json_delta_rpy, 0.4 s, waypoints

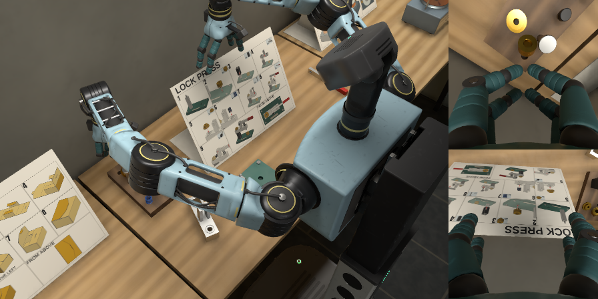R 503 -57 335, 0 0 -100, 0 100 0, 112, tips 19 -66 131, 19 66 131, -19 66 131, -19 -66 131. L 616 286 127, 1 0 -100, -61 79 0, 5, tips 19 13 129, 19 -8 127, -19 -10 128, -19 10 128. Base. Camera -187 677 1156, 43 -46 -78, -74 -68 0

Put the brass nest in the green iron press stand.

{"right": {"position": {"x": 1.1, "y": 0.1, "z": -0.6}}, "left": {"position": {"x": 6.8, "y": 5.6, "z": -27.7}, "rotation": {"roll": 0.0, "pitch": 0.0, "yaw": 0.4}, "grip": 0.15, "thumb": {"thumb_x": -0.4, "thumb_y": 4.1, "thumb_z": 2.5}, "index": {"index_x": 0.0, "index_y": -8.6, "index_z": 4.1}, "middle": {"middle_x": 0.0, "middle_y": -7.1, "middle_z": 3.2}, "ring": {"ring_x": 0.0, "ring_y": 7.6, "ring_z": 3.6}}, "base": {"forward": 0.1, "left": 0.1, "turn_left": 0.0}}
